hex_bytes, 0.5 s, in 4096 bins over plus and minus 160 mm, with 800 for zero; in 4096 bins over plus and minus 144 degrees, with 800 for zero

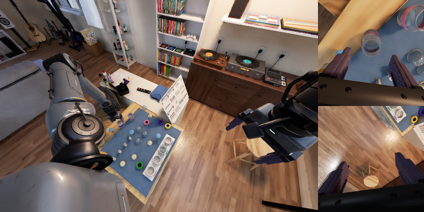R 253 313 97, 0 100 0, -42 0 91, 94. L -361 830 438, 0 100 0, 100 0 2, 78. Base. Camera 1737, 0 81 58, 100 0 0

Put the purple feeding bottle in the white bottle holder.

80080080080080080000085D7EBA208008008072B2800800800
